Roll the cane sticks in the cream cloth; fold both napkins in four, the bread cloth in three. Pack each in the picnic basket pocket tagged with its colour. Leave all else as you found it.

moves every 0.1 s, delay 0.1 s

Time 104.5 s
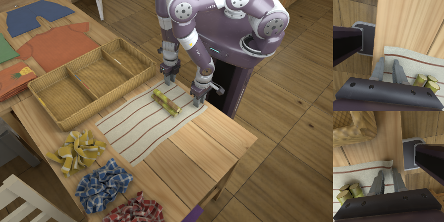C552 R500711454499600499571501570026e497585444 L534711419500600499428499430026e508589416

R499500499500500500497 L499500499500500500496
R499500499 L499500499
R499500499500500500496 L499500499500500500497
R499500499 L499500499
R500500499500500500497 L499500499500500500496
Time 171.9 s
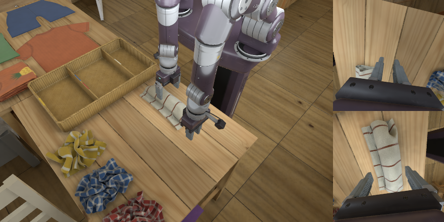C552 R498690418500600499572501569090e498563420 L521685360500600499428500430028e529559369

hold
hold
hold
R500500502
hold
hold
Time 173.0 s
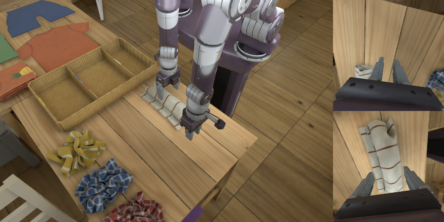C552 R498693419500600500573500568082e498566418 L521685360500600499428499430028e529559369

R502515503
R501514503
R500513502
R500512501
R500513501
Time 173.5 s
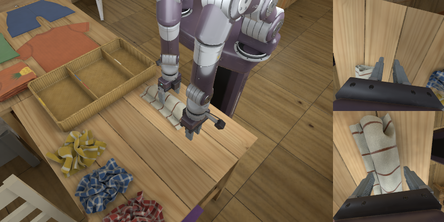C552 R499702420500600500573500569082e499575414 L521685360500600499428499430028e529559369

R501513501
R500512501500500500497
R500509501500500500507
R500506501
R500503501
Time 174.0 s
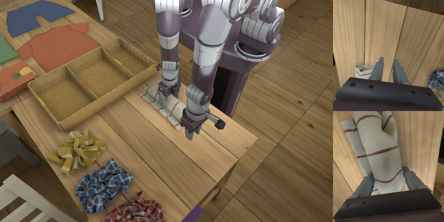C552 R499708420500600500573500569079e499582412 L521685360500600500428499430028e529559369

hold
hold
R500499501500500500493
hold
hold
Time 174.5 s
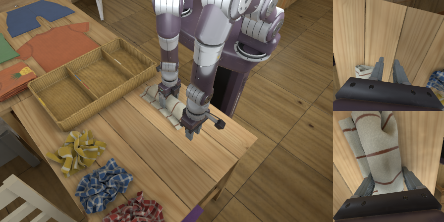C552 R499709420500600500573500569072e498583412 L521685360500600500428499430028e529559369

hold
R500500501499500500493
R499500500
R499499500500500500500
hold
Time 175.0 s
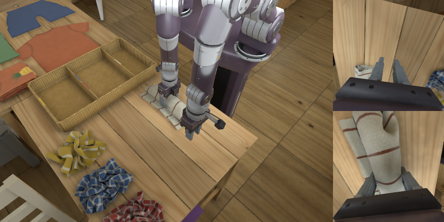C552 R499709420500600499573500569065e498583412 L521685360500600500428499430028e529559369

hold
hold
R500500501500500500493
hold
hold
hold
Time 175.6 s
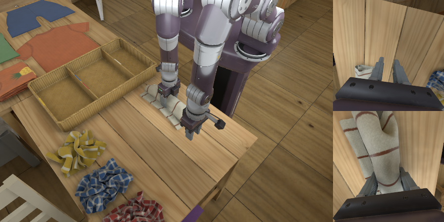C552 R499709420500600500573500569058e498583412 L521685360500600500428499430028e529559369

R500499500500500500490
R499499500500500500490
hold
hold
hold
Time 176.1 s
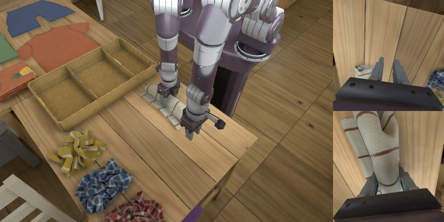C552 R499709420500600500573500569056e498583412 L521685360500600500428499430028e529559369

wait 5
R500497501
R500495501
R500491500
R500487500
R499483500
R498480500
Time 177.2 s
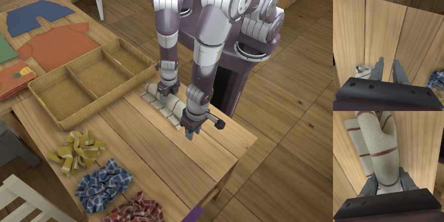C552 R498706419500600500573500569056e498580413 L521685360500600500428500430028e529559369

R496479498
R495479496
R492478494500500500504
R489477491
R487477489
